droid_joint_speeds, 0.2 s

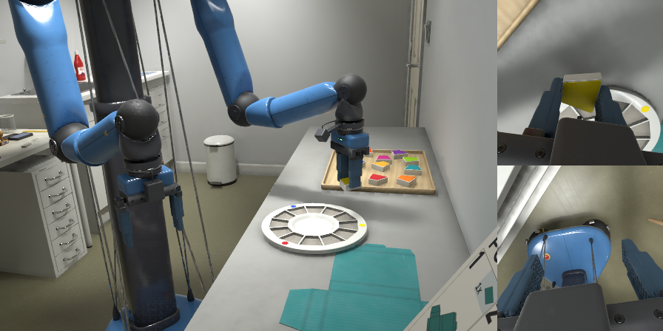R joints -12 4 110 0 -113 12, 439 -142 87, 0 0 -100, 0 -100 0, 94. L joints 20 11 97 0 -109 58, 475 359 76, 0 0 -100, 98 -21 0, 40. Torso joints 735. Camera 1193 -393 474, -80 51 -32, 55 83 -6

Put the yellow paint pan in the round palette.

[0.00, 0.00, 0.00, 0.00, 0.00, 0.00, 0.00, -0.20, 0.11, -0.15, 0.00, 0.04, 0.94, 0.63, 0.000]
